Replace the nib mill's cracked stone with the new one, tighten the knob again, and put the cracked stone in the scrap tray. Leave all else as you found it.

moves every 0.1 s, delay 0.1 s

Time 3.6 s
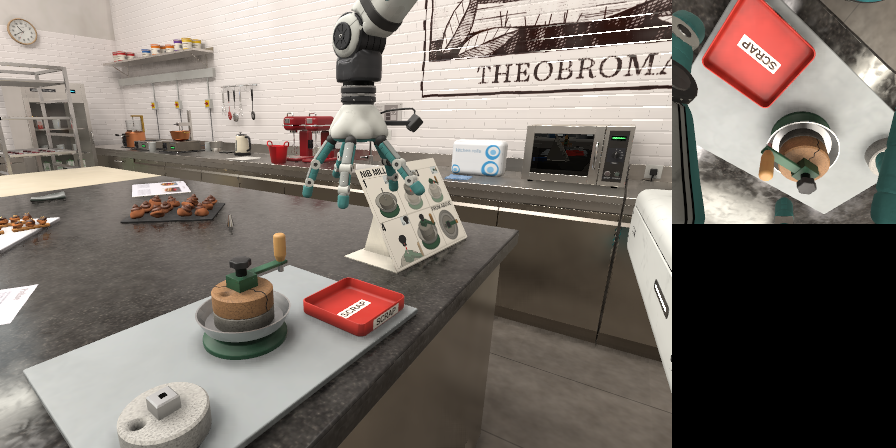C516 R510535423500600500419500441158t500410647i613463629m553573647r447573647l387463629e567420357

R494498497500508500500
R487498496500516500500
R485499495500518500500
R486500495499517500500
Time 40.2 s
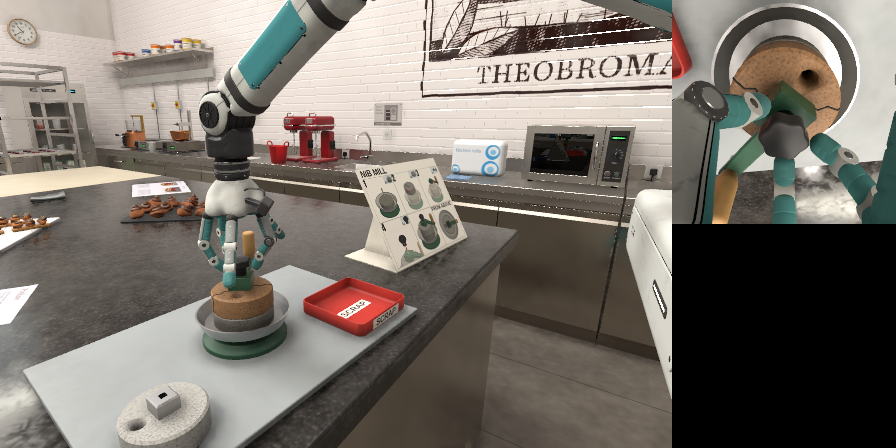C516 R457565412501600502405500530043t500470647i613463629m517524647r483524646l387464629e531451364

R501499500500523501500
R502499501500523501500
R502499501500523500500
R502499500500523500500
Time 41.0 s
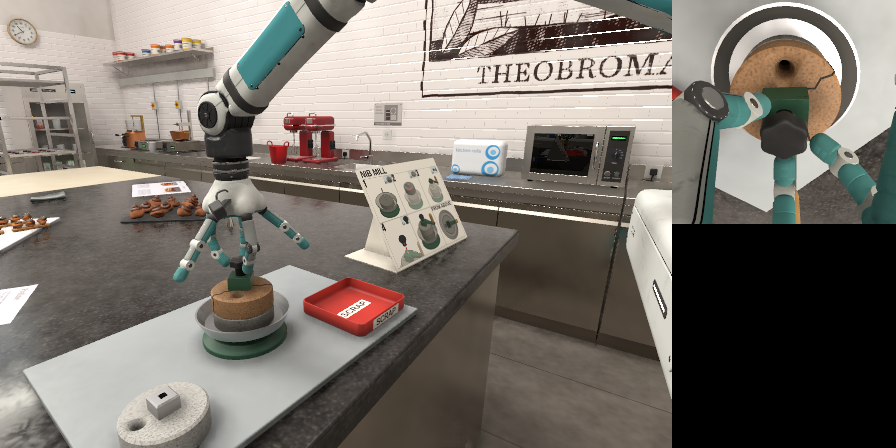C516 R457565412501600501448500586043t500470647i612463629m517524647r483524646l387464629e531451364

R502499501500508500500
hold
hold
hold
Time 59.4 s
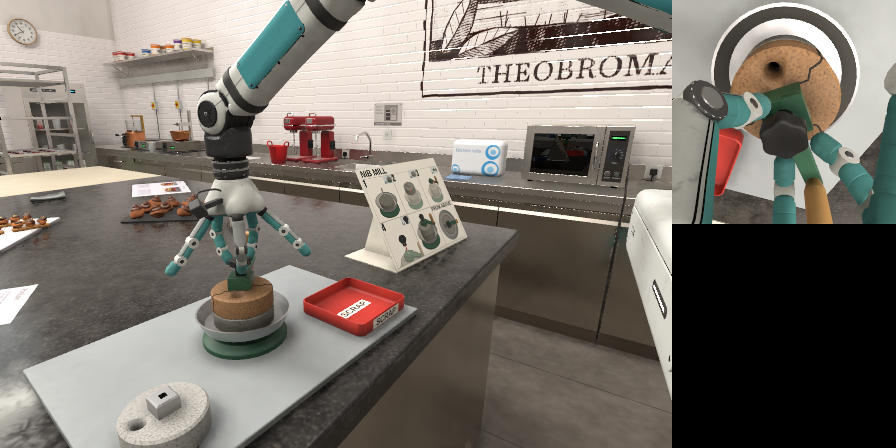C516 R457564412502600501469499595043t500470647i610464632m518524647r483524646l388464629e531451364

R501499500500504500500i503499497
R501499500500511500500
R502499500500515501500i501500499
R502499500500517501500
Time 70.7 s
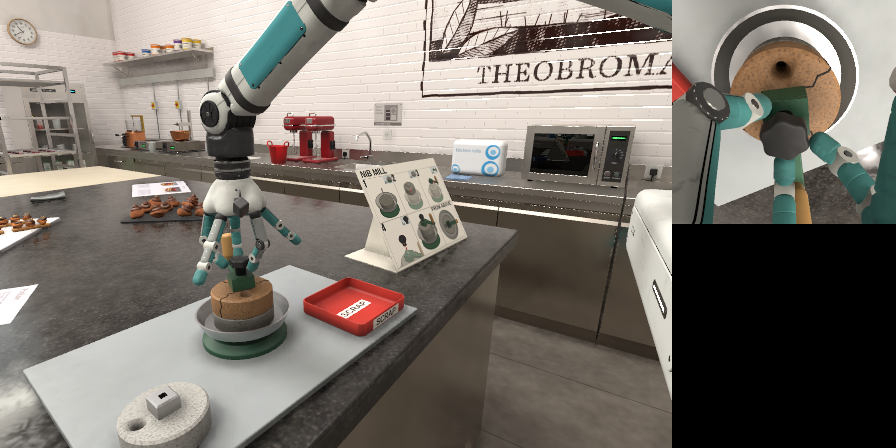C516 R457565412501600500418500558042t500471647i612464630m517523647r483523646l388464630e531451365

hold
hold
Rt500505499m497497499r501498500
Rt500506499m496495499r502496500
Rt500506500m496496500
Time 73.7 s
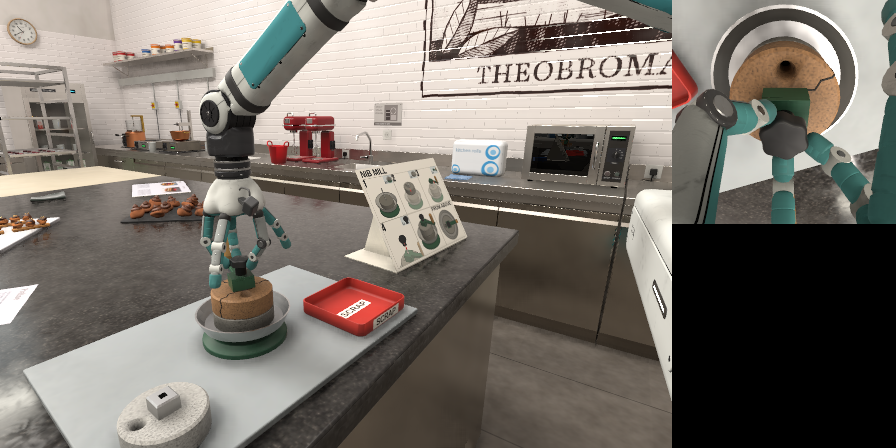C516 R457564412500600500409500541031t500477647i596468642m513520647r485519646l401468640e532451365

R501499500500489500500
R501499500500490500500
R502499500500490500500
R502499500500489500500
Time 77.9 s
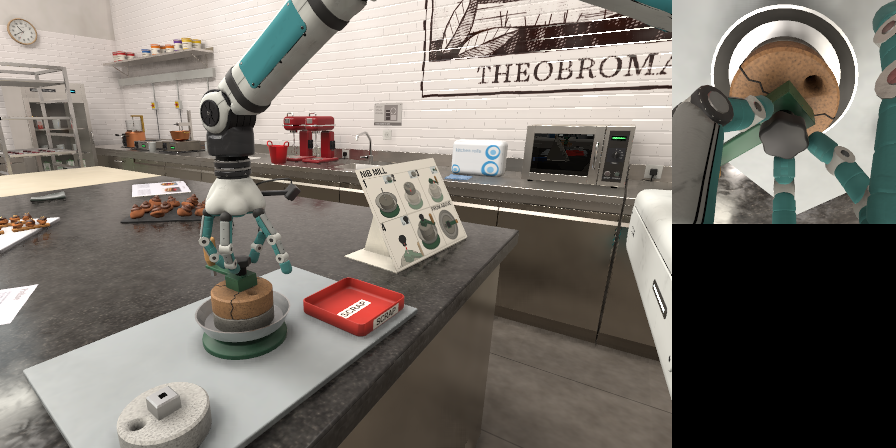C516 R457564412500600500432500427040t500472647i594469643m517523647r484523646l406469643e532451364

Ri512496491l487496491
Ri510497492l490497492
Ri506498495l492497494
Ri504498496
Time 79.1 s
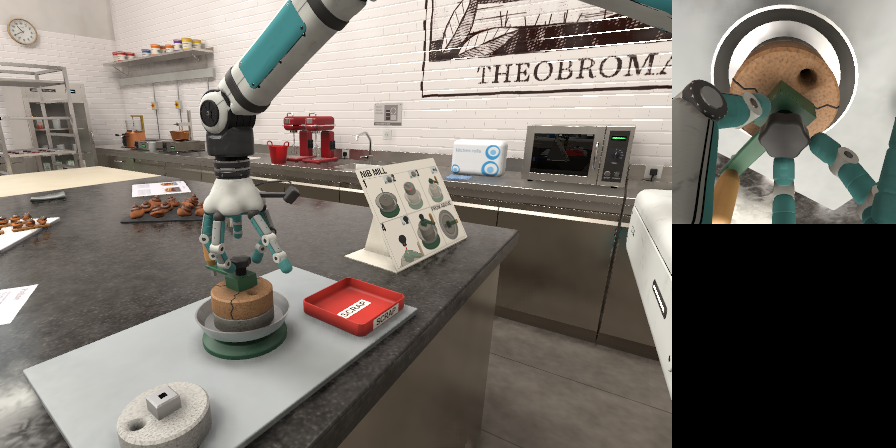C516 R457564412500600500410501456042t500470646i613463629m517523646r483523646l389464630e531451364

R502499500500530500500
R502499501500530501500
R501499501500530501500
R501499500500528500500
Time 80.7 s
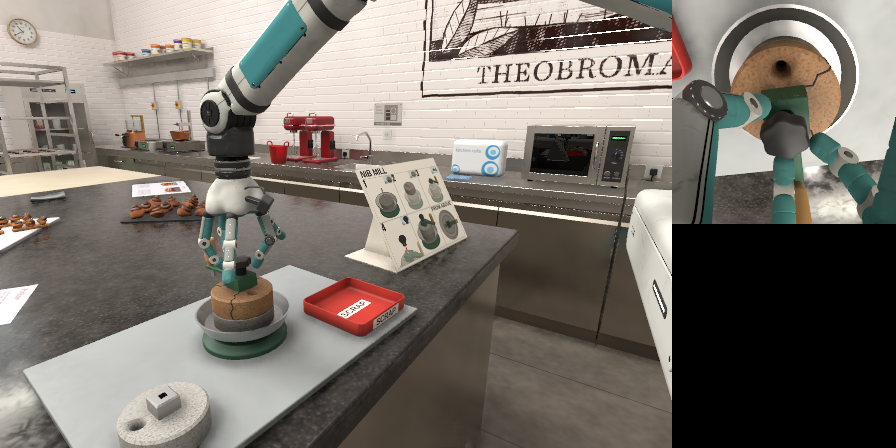C516 R457564412500600500403500523040t500472646i613463629m516522646r484522646l389464631e532451364

Rt500504500m498497500r503496500
Rt500504500m498496500r503496500
Rt500504500m501500500r500499500
Rt500501499m499499499r501498499
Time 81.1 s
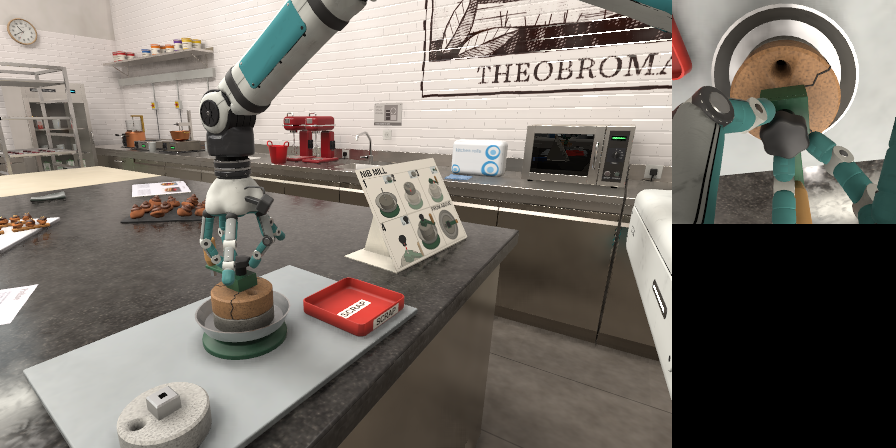C516 R457564412500600500403500523033t500476647i613463629m515520647r486520647l390464632e532451364

Rt500504497i496501503m497496497r503496497l500500499
Rt500506497i494502505r504494497l504501503
Ri494502505m496495498l506502505
Ri494502505l505502504
Ri494502505l503501502
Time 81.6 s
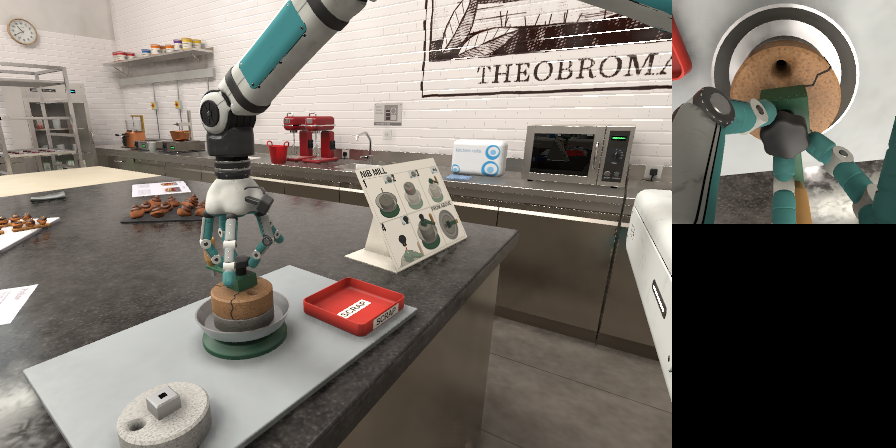C516 R457564412500600500403500523031t500477646i607465634m514520646r486519647l397467638e532451364

Ri494502505
Ri494502504l500500499
Ri494502504l498499499
Ri494502504
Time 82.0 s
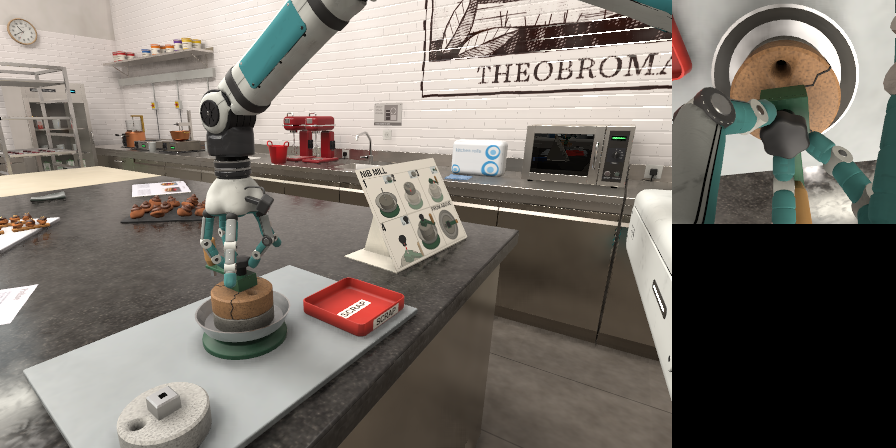C516 R457564412500600500403500523031t500477646i600467639m514520646r486519647l403469642e532451364

Ri493502504
hold
hold
Ri497501501l501500500
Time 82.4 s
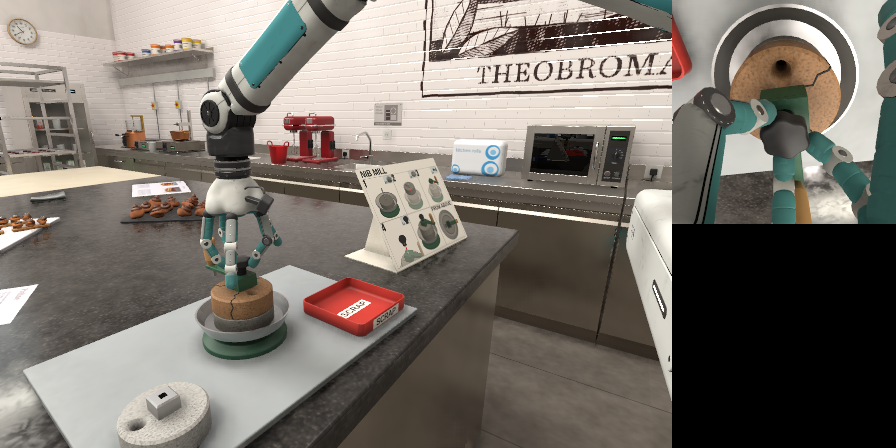C516 R457564412500600500403500523031t500477646i593470644m514520646r486519647l400467640e532451364

hold
Ri497501501l502501501
Rl504502503
Rl505502503
hold
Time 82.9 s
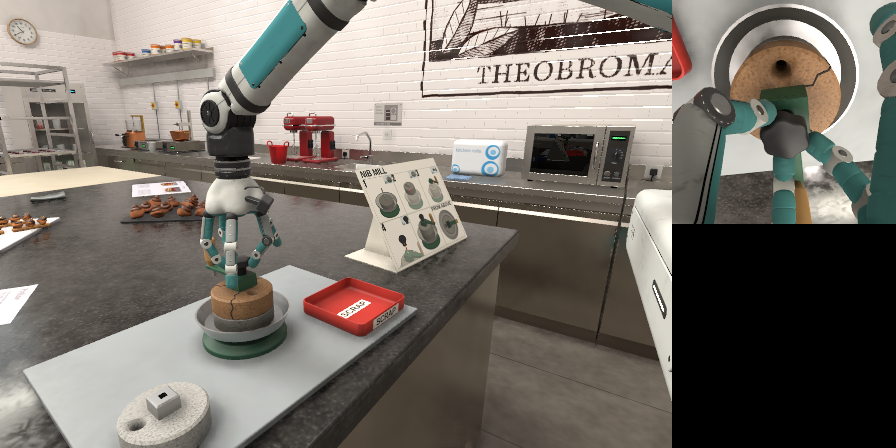C516 R457564412500600500403500523031t500477646i589471645m514520646r486519647l403469642e532451364

Rl501500500
R501499500500498500500l501500500
R501499500500493500500l502501501
R501499500500490500500
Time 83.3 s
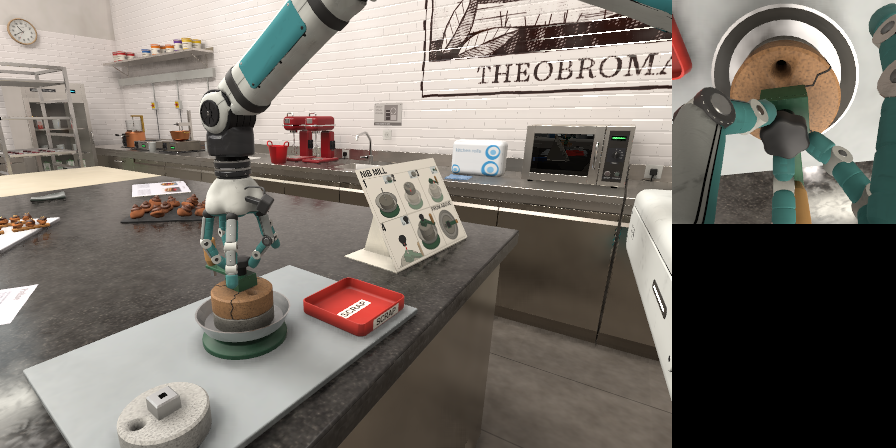C516 R457564412500600500402500520031t500477646i589471645m514520646r486518647l407470643e531451364

R502499500500490500500m498495498l503501501
R502499500500490500500
R502499500500489500500
R502499500500489500500
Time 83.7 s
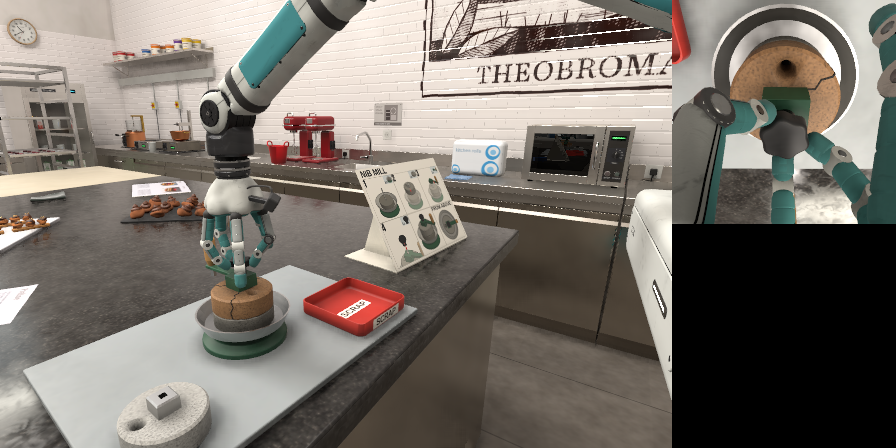C516 R457564412500600500400500504031t500477646i589471645m514520646r485518647l410471645e531451364

R502499500500489500500
R502499500500489500500
R501499500500490500500r505496497l501500501
R501499500500490500500
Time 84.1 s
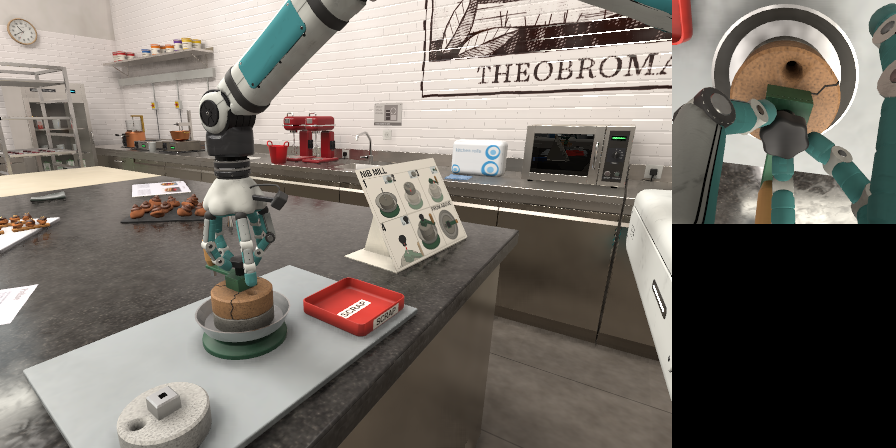C516 R457564412500600501401501487031t500477646i589471645m514520646r485518647l410471645e531451364

R502499500500489500500
R502499500500489500500
R502499500500490500500
R501499500500490501500
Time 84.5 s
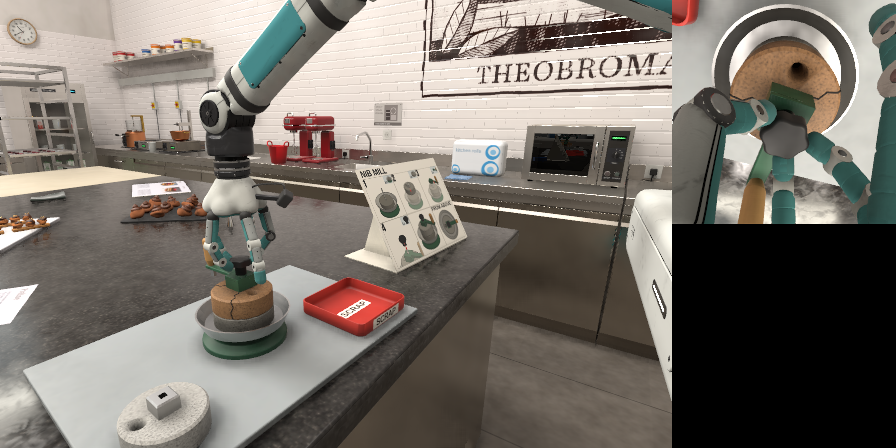C516 R457564412501600501404501471031t500477646i589471645m514520646r486519646l411471646e531451364

R501499500500490501500
R502499500500489500500
R501499500500489500500
R501499500500490500500
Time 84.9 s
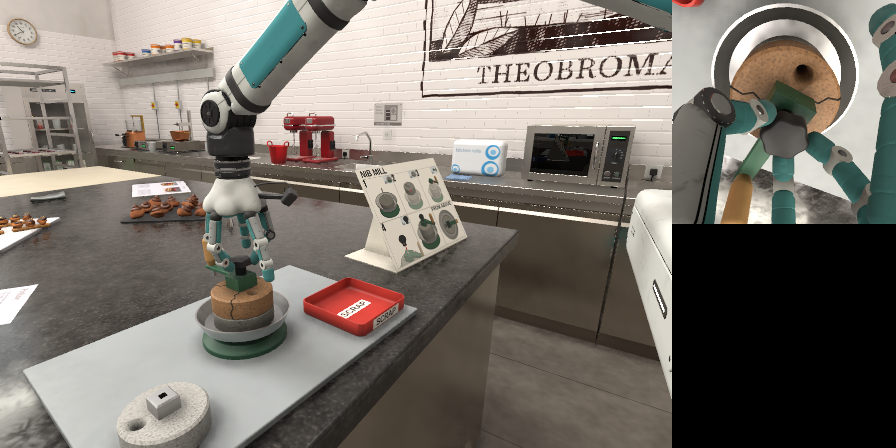C516 R457564412500600501410500456031t500477646i589471645m514520646r486519646l411471646e532451364

R502499500500490500500
R502499500500489500500
R501499500500489500500
R501499500500490500500
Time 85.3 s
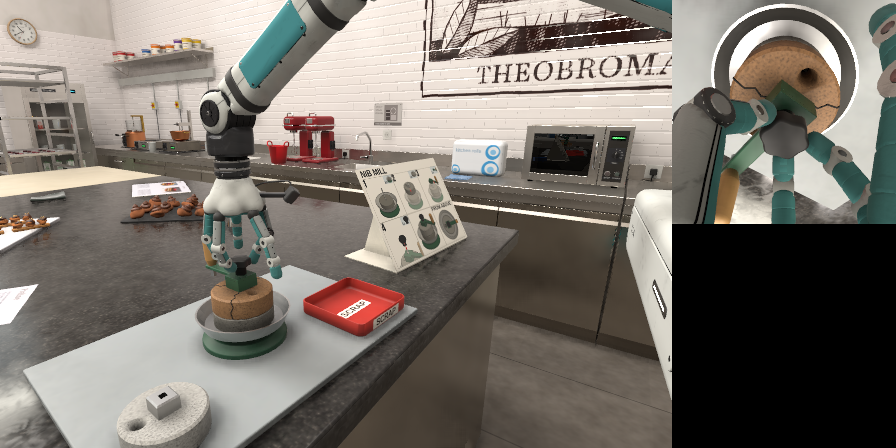C516 R457564412500600501419500442031t500477646i589471645m514520646r486519646l411471646e531451364

R502499500500490500500
R502499500500492500500
hold
hold
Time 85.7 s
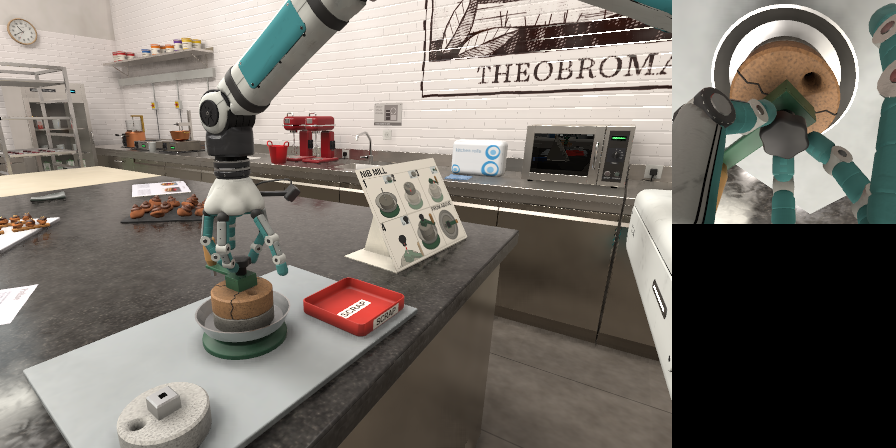C516 R457564412500600501427501432031t500477646i589471645m514520646r486519646l411471646e531451364

hold
hold
R502498500
hold
R502497500
hold
R502499500
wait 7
Rr505497498
Rm497495498r504495498
hold
R501499500
hold
hold
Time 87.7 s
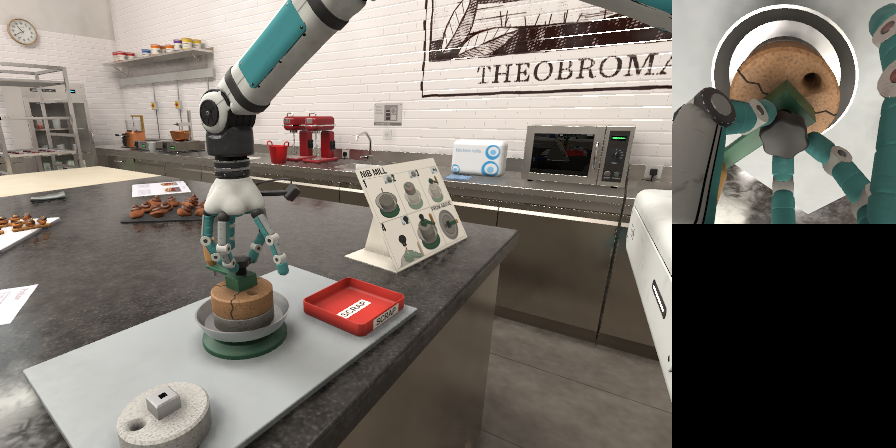C516 R457564412500600501426501432031t500477646i589471645m514520647r486518647l411471646e531451364

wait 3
Rt500503499m499498499r502498499
Rt500501500m499500500r500500501
Rt500499500m500501500r500501500
Rm501501500r500501500
Rt500499499r499501499
Rt500499500m501501500
Rt500496500m502503500r498503500
hold
Ri509497495r498503500l491497495
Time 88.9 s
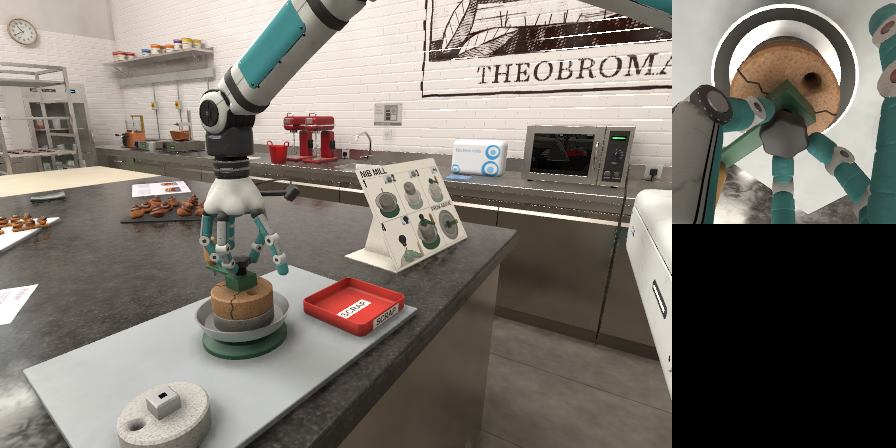C516 R456564412500600501427501432038t500473646i589471645m516522647r484521647l411471646e531451364

Ri516495491r499502500l487496492
Ri516495490l483494489
Ri514496490l487496491
Ri509497493l489497492
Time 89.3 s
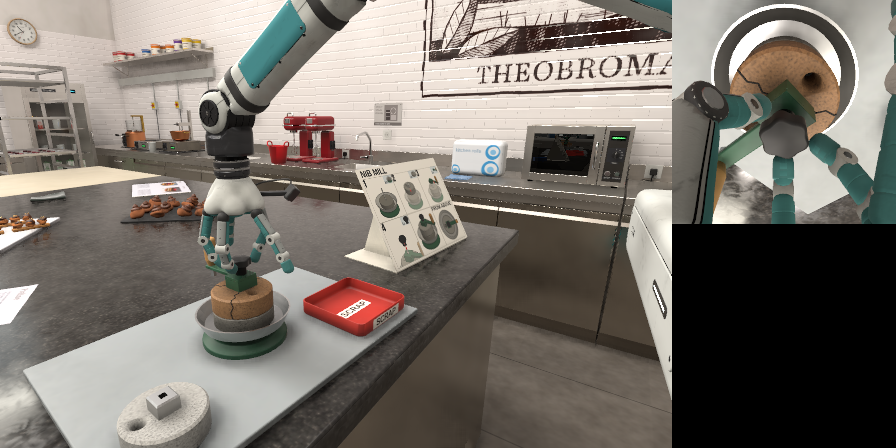C516 R456564412500600501427501432042t500471646i604466636m517524647r482523647l397466637e531451364

Ri506498495l493498494
Ri503499497
hold
R502499500500505500500i503499497
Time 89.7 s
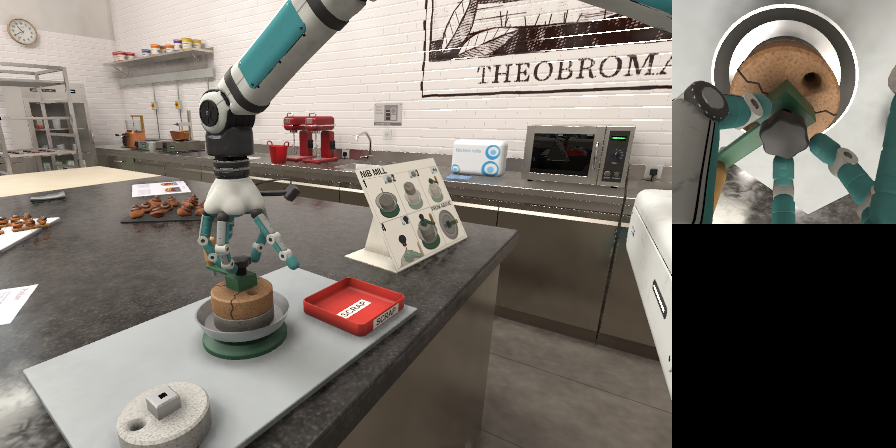C516 R456564412500600501427501432042t500471646i610464632m517524647r482523647l388464630e531451364

R502499500500515500500
R502499500500521500500i504499496
R501499500500523500500
R501499500500523500500i503499497
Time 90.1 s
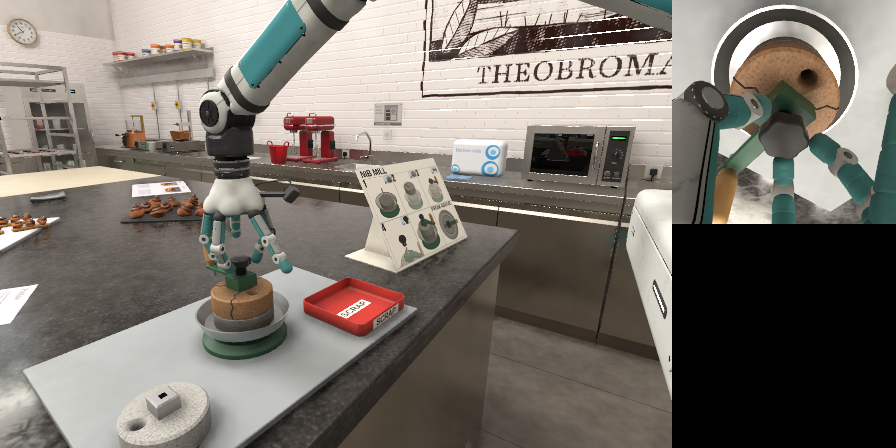C516 R457564412501600501413501451042t500471646i611464631m517524647r482523647l388464630e531451364

R501499500500523500500i502499498
R502499500500523500500
R502499500500522500500i503499497
R502499500500522501500
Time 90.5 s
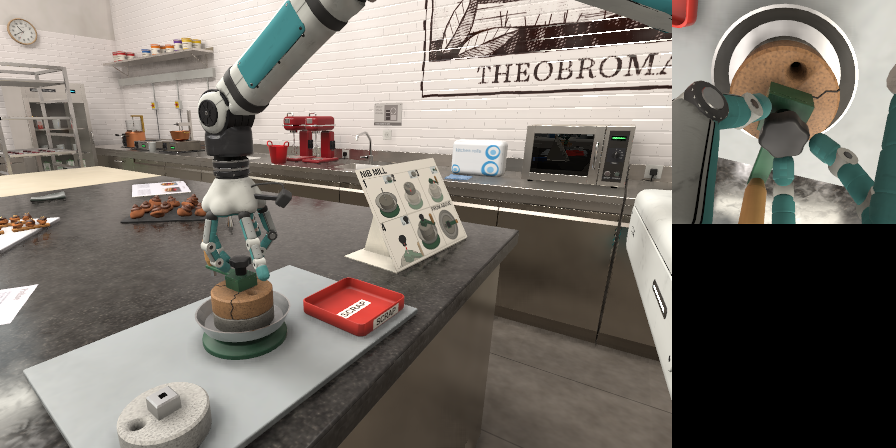C516 R457564412501600500401501485042t500471646i611464631m517524647r482523647l388464630e531451364

R502499500500523501500
R502499500500523500500
R501499500500523500500
R501499500500517500500
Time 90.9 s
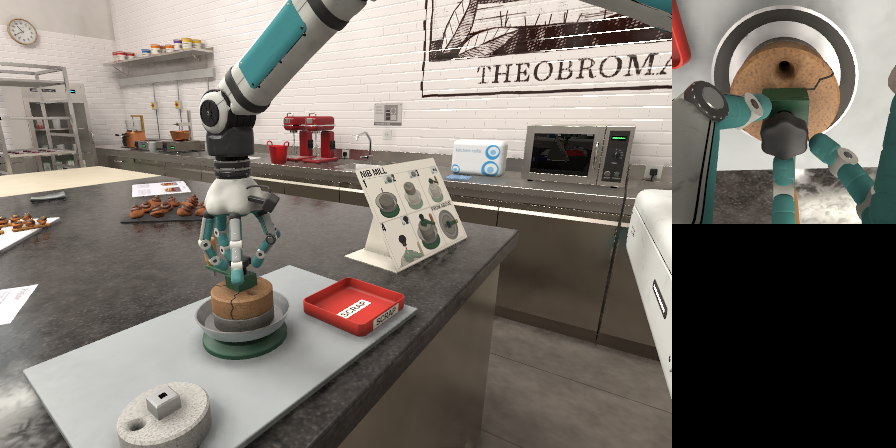C516 R457564412501600500402501521042t500471646i612464630m517524647r482523647l388464630e531451364

R502499500500508500500
hold
hold
hold
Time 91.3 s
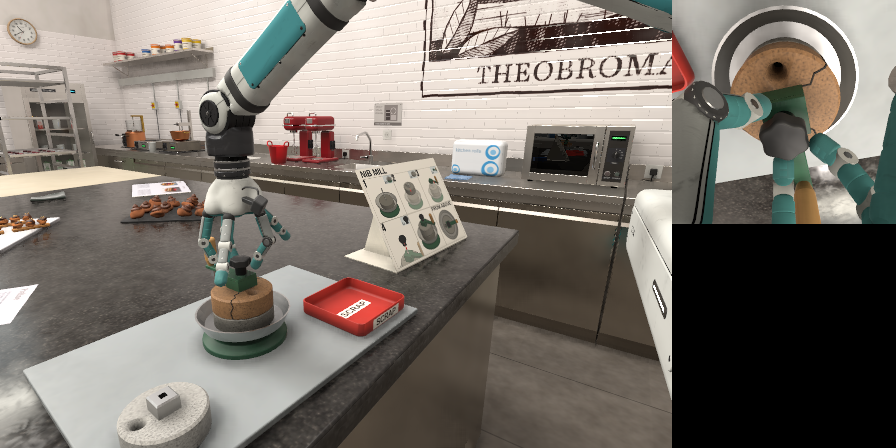C516 R457564412501600500405501532042t500471646i612464630m517524647r482523647l388464630e531451364

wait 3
R501499500t500503500i501500499m498497500r503497500
Rt500505500m497495500r504496500
Rr504495500
Rt500505500m497495500r504495500
Rt500505500m498497499r501499499
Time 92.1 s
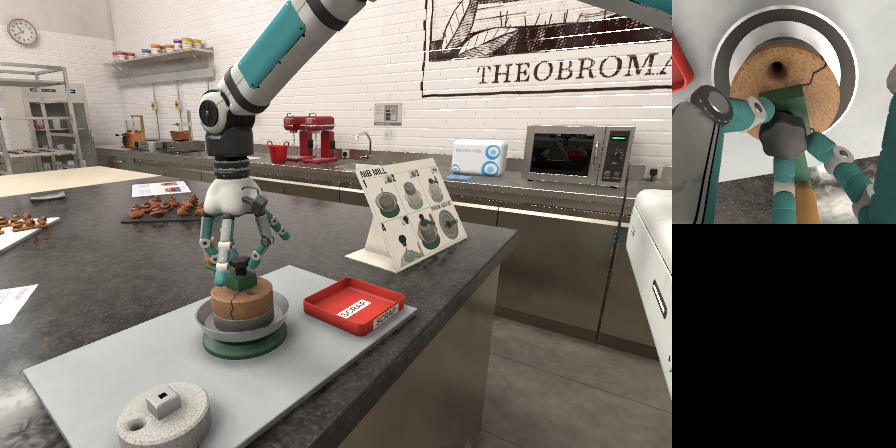C516 R457564412501600500405501532033t500475647i611464631m514520647r485520647l388464630e531451364

Rt500502499r502497498
Rt500504497i500500499m497496497r504495497l503501503
Ri497501502l506502505
Ri496501503r503495498
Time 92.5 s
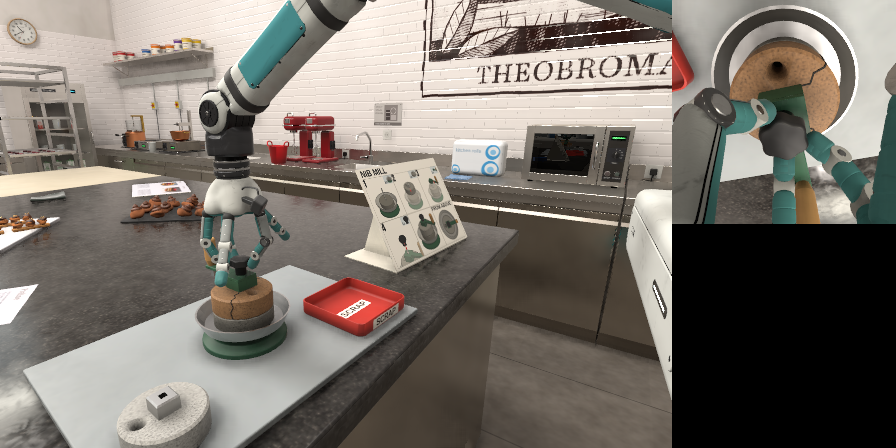C516 R457564412501600500405501532032t500476646i608465634m514519647r486519647l390464632e531451364

Ri498501502l506502505
Ri499500500l506502505
Rl506502505
hold
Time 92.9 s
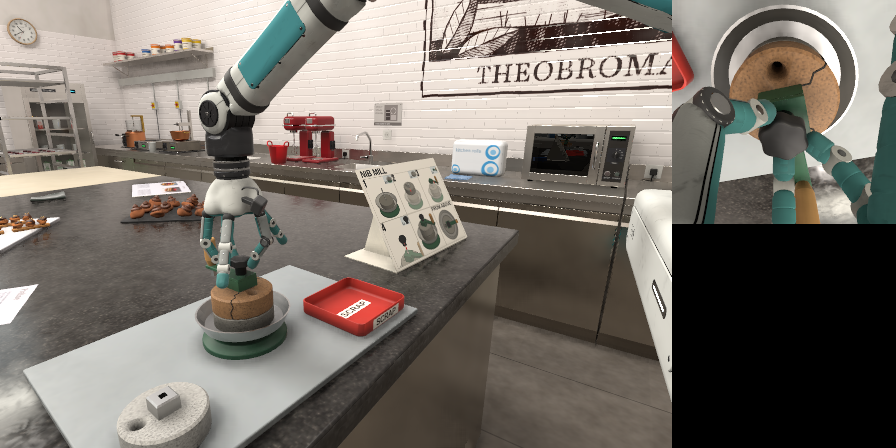C516 R457564412501600500405501532032t500476646i603467637m514519646r486519647l397467638e531451364

Ri496501503l501500500
Ri494502504l499499499
Rl499500499
Ri497501502l502501501
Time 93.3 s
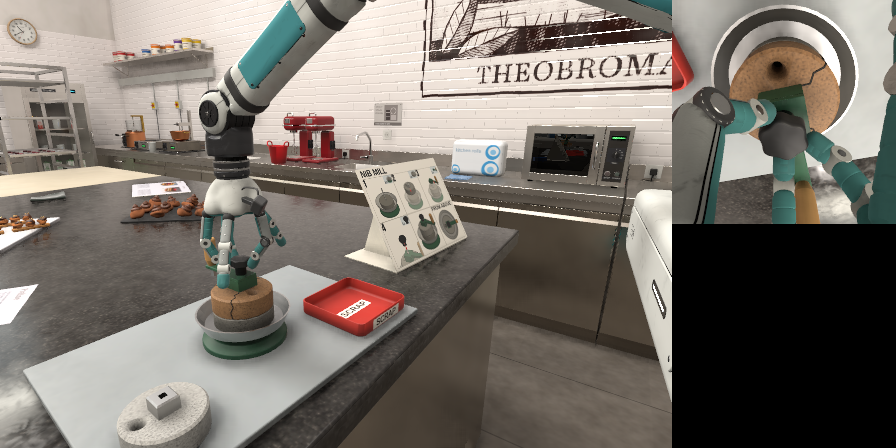C516 R457564412501600500405501532032t500477646i598468641m514519647r486519647l399467639e531451364

hold
hold
R502498500500493500500i499500500l503501502
R501498500500481500500
R501498500500473500500
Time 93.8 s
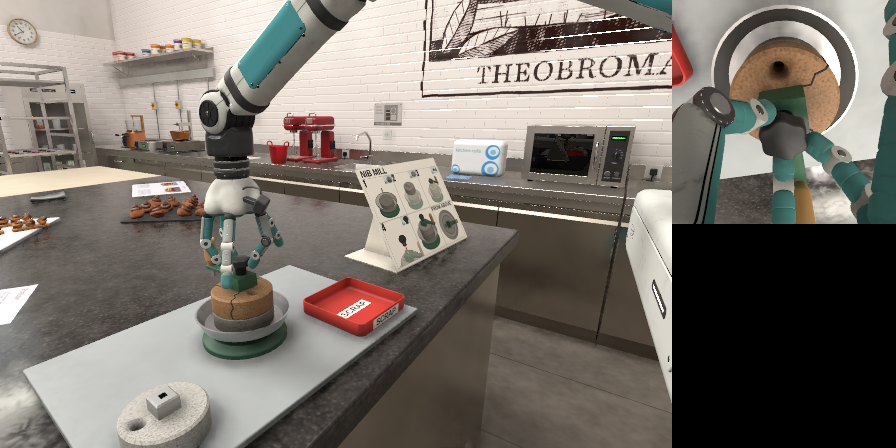C516 R457564412501600500402501518032t500476646i597468641m513520646r485519647l403469641e531451364

R502498501500470500500i499501500m498495498r505496497
R502498501500470500500t500505498i498501501l502500501
R501498500500471500500t500506498i497501502m497495498r505495497l503501501
R502498500500471500500i497501502l503501502
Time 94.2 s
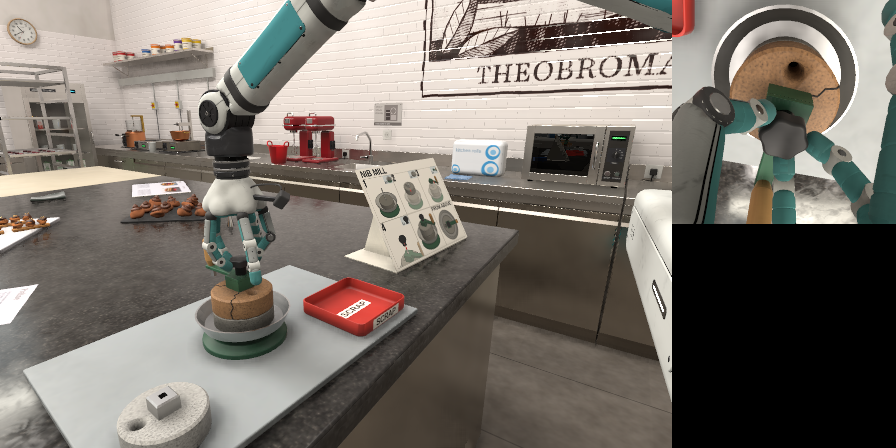C516 R457564412501600501404501473031t500476646i595469642m514519646r486519647l405469642e531451364

R502498500500470500500i496501503l504501502
R501499500500470500500t500506497i496501502l504501502
R501499500500477500500m497494497
hold
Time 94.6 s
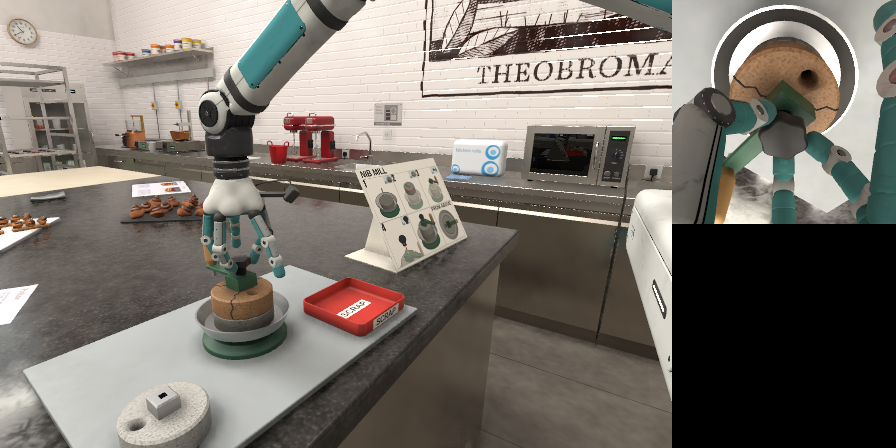C516 R457564412501600501423501436031t500477646i590470645m514519647r486519647l409470644e531451364

R501498500500498501500t500505498m497496498r504496498
Rt500504498i502499499m498497498r503496498l498500499
Ri504499498r503497498l496499498
Rt500505498i504499498m497496498r504496498
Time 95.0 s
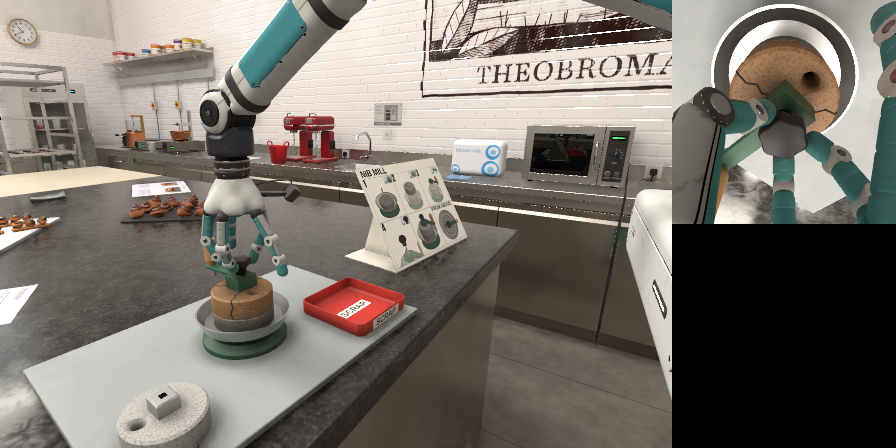C516 R457564412500600501424501435031t500476646i591470644m514519646r486519647l408470644e532450364

Ri504499498m498496498r503496498
Ri502500499m497496498r504496498
Rt500506497i499500500m497495498l501500500
R502497500t500507497i497501502l503501501
Ri496501502l503501502
R502499500r504495497l503501502
Rt500506497
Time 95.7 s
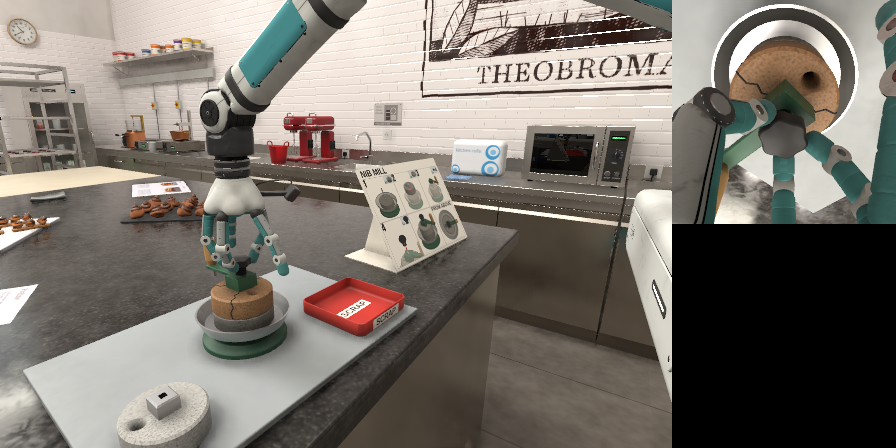C516 R457564412500600501424501435031t500477646i591470644m514519647r486519647l408470644e532450364

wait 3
Ri499501501l501500500
Rm497496498r504496498
Rt500505498i501500500l499500499
Rl498499499
Ri502499499l497499499
Rt500504498i503499498m498497498l496499498
Ri504498498l496499498
Ri504499498
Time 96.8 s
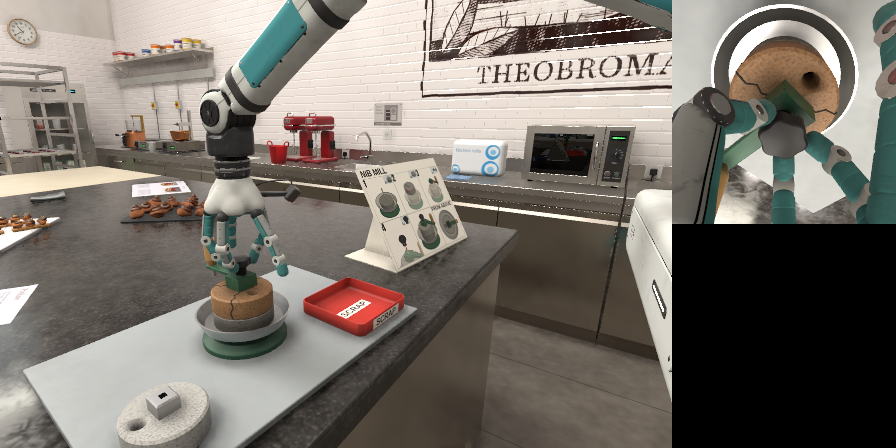C516 R457564412500600501424501435031t500476646i592470644m514519647r486519647l407470643e532450364

Ri503499498l497499499
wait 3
Rt500503499m498497499r502497498l499500499
Rt500501500m499499500r501499500l500500499
Rt500499500m500501500r500501500l499500500
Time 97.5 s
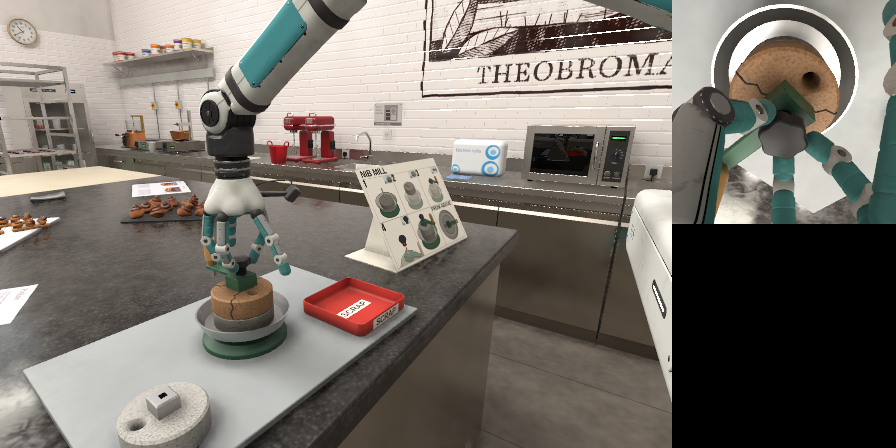C516 R457564412500600501424501435032t500476646i596469641m514519647r485519647l404469642e532450364

Rm501501500r500501500l500500501
Rt500499500r500501500l501500501
Rt500499500m501501500r499501500l501500500
Rt500497500m502503500r498503500l501500500
